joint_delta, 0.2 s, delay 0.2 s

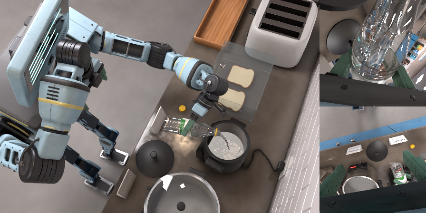R joints 144 8 -67 93 -53 112 -80, 299 10 472, 0 0 -100, 0 100 0, 110. L joints 85 22 -40 63 -77 97 31, 575 104 200, -24 -78 -58, 4 -60 80, 63. Torso joints 452. Camera 781 -331 1367, -26 37 -89, 90 42 -9

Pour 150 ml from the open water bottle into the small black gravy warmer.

L475535494597438429447490
